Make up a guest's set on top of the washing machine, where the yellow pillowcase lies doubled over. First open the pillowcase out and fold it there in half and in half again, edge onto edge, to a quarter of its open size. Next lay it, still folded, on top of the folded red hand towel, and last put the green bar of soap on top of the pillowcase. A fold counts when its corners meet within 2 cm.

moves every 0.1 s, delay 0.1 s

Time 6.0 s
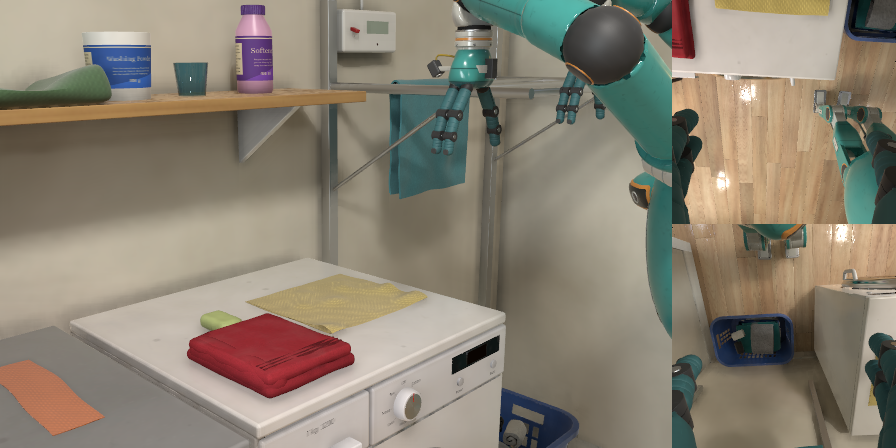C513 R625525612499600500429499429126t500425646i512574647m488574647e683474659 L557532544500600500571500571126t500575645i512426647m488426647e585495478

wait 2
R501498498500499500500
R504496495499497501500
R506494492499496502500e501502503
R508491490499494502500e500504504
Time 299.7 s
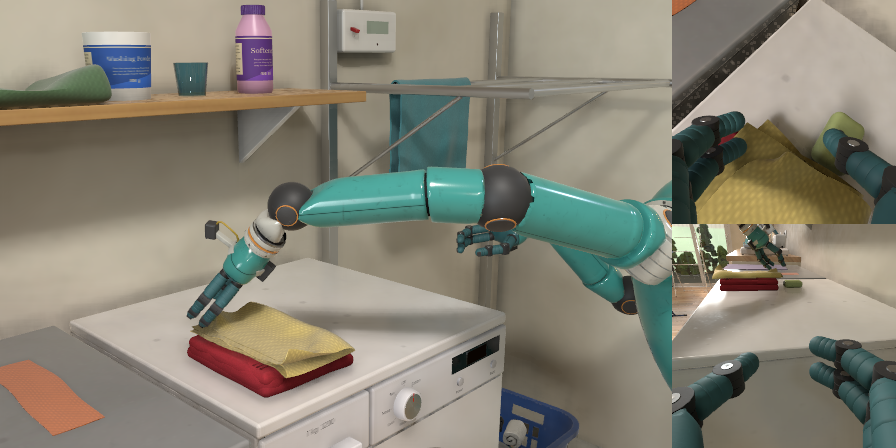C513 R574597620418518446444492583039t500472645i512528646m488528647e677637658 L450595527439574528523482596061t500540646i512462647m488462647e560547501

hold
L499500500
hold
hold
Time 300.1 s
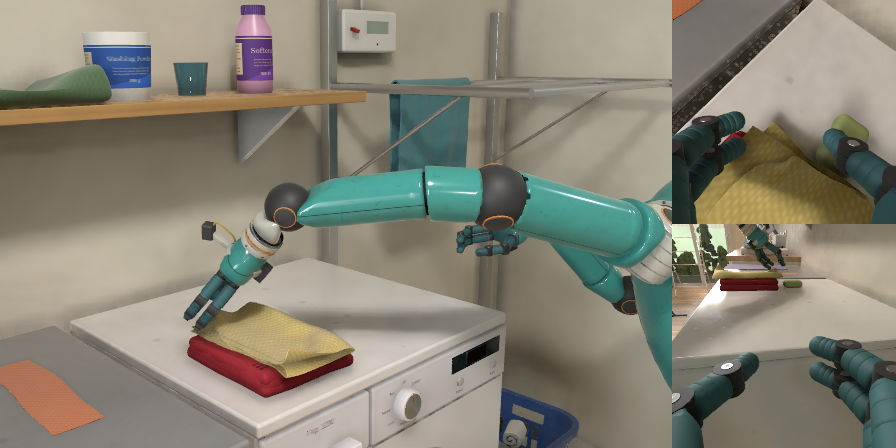C513 R574597620418518446444492583039t500472645i512528646m488528647e677637658 L449595526439574528523482596061t500540646i512462647m488462647e559547502

L500503498
L500506497
L500507498
L500505500
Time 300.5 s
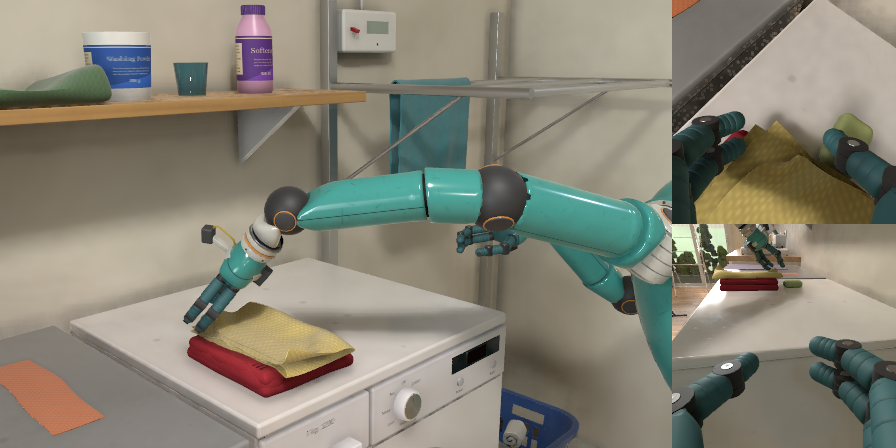C513 R574597620418518446444492583039t500472645i512528646m488528647e677637658 L449597525439574528523482596061t500540646i512462647m488462647e559547502

L501503502
L502501503
L503501504
L503501505m500501500
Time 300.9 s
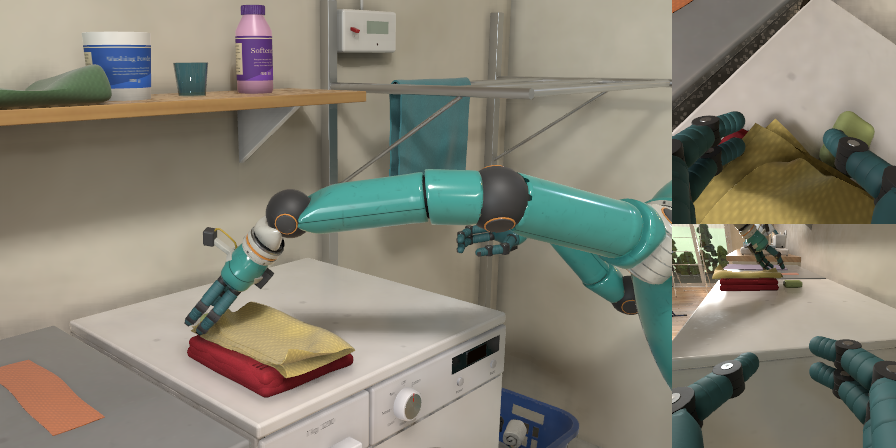C513 R574597620418518446444492583039t500472645i512528646m488528647e677637658 L450598526439574528523482596061t500540646i512462647m488461647e560547501

L503501505
L503501504m500502500
L503501504
L503500504
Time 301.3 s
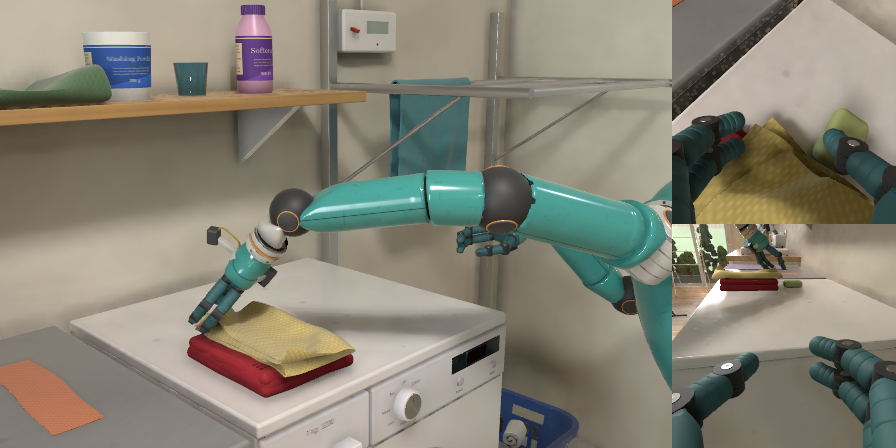C513 R574597620418518446444492583039t500472645i512528646m488528647e677637658 L451597528439574528523482596061t500540646i512462647m488461647e560547499

hold
Lm500502500
Lm500502500
hold
Lm500502500
L500498500
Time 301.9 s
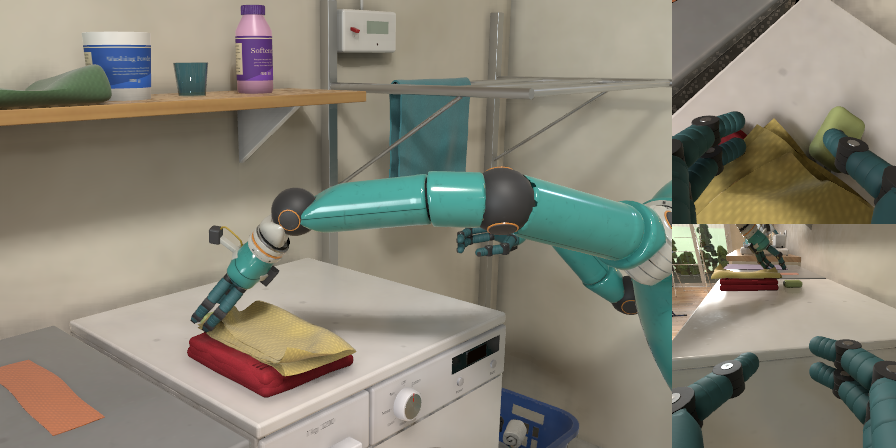C513 R574597620418518446444492583039t500472645i512528646m488528647e677637658 L452597529439574528523482596061t500540646i512462647m488462647e560547499

L500496500
L499492500
L499488498m500499500
L498484496
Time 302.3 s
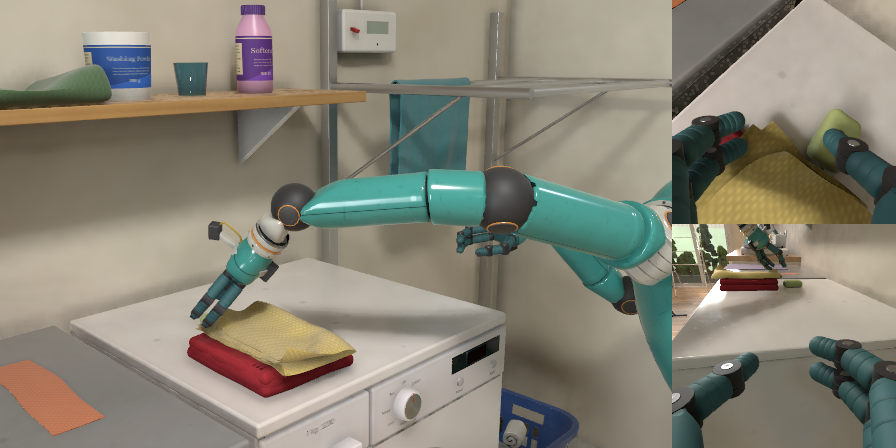C513 R574597620418518446444492583039t500472645i512528646m488528647e677637658 L451594529439574528523482596060t500540646i512462647m488463647e561547499

L498483494
L498488496
hold
L500500500
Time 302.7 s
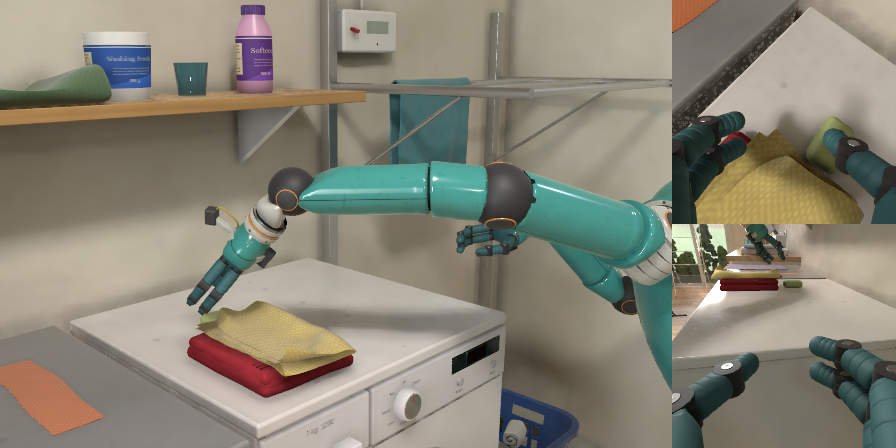C513 R574597620418518446444492583039t500472645i512528646m488528647e677637658 L451589527439574528523482596061t500540646i512462647m488462647e560546500

hold
hold
L503506496
L506513493
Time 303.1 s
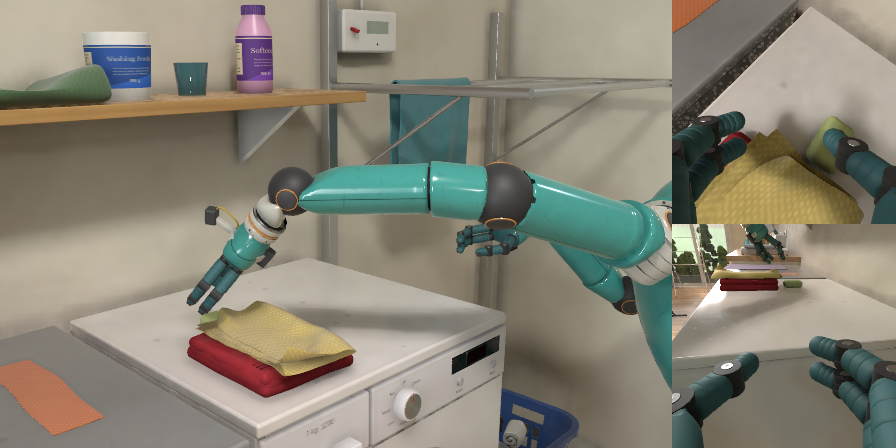C513 R574597620418518446444492583039t500472645i512528646m488528647e677637658 L451590526439574528523482596061t500540646i512462647m488462647e561547498

L507515493
L506514494
L504510496
L502508498
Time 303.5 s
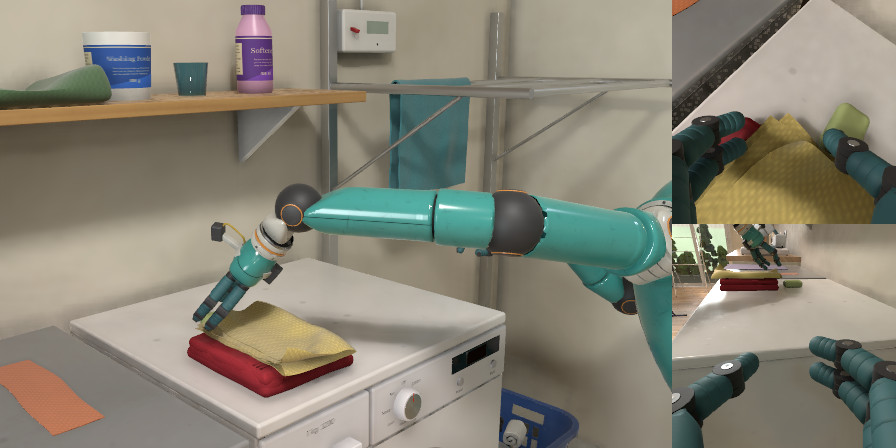C513 R574597620418518446444492583039t500472645i512528646m488528647e677637658 L454595524439574529523482596061t500540646i512462647m488462647e562555490

L501507499e500497500
L500506500e500496501
L499503502
L498503503
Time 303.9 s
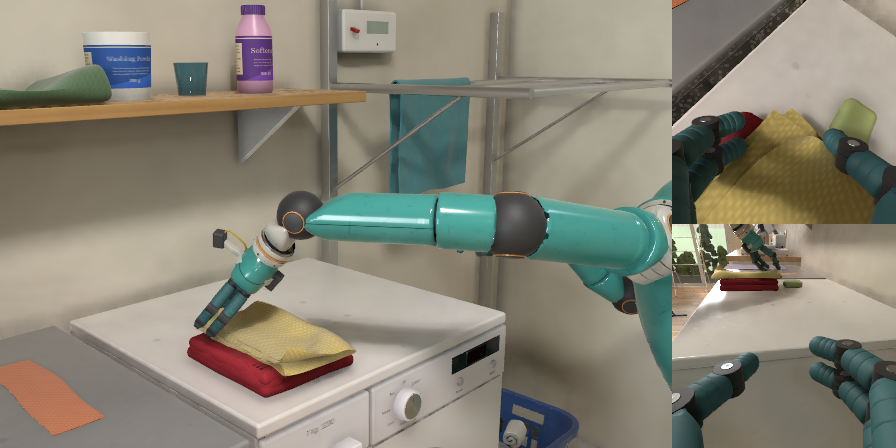C513 R574597620418518446444492583039t500472645i512528646m488528647e677637658 L454597524439574528523482596061t500540646i512462647m488462646e562554491

L497503504
L497502504
L497502504
L497502504
